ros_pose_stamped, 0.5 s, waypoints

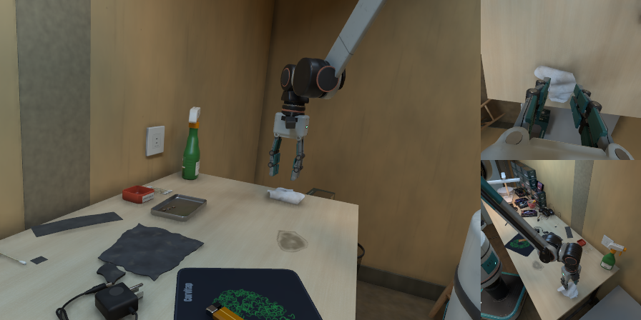R 698 -79 86, 0 0 -100, 76 65 0, 50. Camera -51 430 296, 88 -43 -21, -42 -90 10
pose: {position: {x: 0.6983, y: -0.0792, z: 0.0856}, orientation: {x: -0.420, y: -0.908, z: -0.001, w: 0.000}}
gripper: {position: 0.0496}

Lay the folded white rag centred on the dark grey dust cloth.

pose: {position: {x: 0.6944, y: -0.0775, z: 0.0258}, orientation: {x: -0.421, y: -0.907, z: -0.002, w: 0.001}}
gripper: {position: 0.0325}
